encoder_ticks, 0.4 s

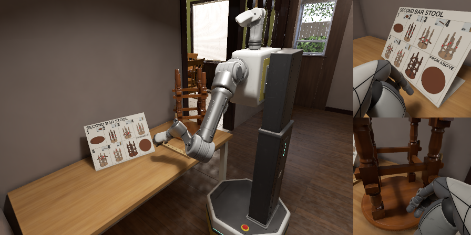R joints 14 83 -72 123 -28 -13 126, 390 -260 791, -9 50 -86, 99 17 0, 44, tips 14 21 134, 25 81 136, 6 81 135, -12 81 131. L joints -8 46 -38 114 -19 -54 124, 498 323 726, 44 -37 -82, -66 -75 -1, 32, tips 13 -18 134, 17 -86 136, 6 -47 81, -11 -44 72. Torso joints 727. Base. Camera -405 1129 1411, 63 -68 -39, -75 -67 -4
2203,2989,1232,3447,1734,1900,3480,44,14,21,134,25,81,136,6,81,135,-12,81,131,1957,2570,1617,3341,1826,1430,3463,32,13,-18,134,17,-86,136,6,-47,81,-11,-44,72,727,0,0,2048

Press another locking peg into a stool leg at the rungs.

2202,2989,1233,3447,1733,1901,3481,44,14,20,134,25,81,136,6,81,135,-12,81,131,2071,2441,1561,3266,1799,1325,3454,17,15,-27,134,16,-74,136,7,-47,81,-11,-44,72,727,0,0,2048
